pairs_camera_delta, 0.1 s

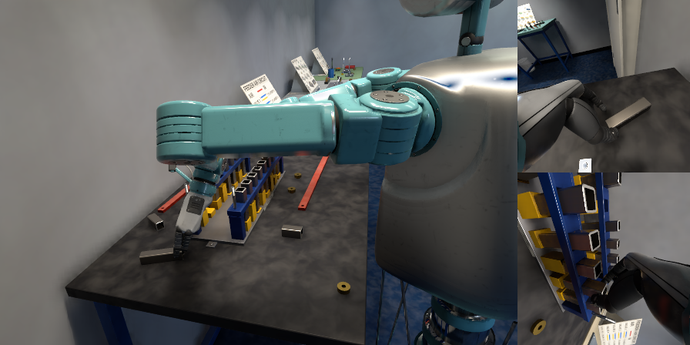R 37 -71 1109, 26 38 89, -96 5 26, 10, tips 17 30 124, 15 64 124, 6 45 63. L -194 175 803, -35 79 50, -2 -54 84, 25, tips 15 -19 124, 15 -75 125, 6 -44 74. Base. Camera 502, -8 -92 -39

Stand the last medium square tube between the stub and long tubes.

R: position x=+1 y=+8 z=+4 rotation rx=+0.1 ry=-0.1 rz=+0.0 grip=+1 thumb thumb_x=+0 thumb_y=-1 thumb_z=+0 index index_x=+0 index_y=+1 index_z=+0 middle middle_x=+0 middle_y=+0 middle_z=+0 | L: position x=-5 y=+14 z=+8 rotation rx=+0.4 ry=-0.6 rz=+0.0 grip=-1 thumb thumb_x=+0 thumb_y=-1 thumb_z=+0 index index_x=+0 index_y=+1 index_z=+0 middle middle_x=+0 middle_y=+0 middle_z=+0 | base forward=+0 left=+0 turn_left=+0.0
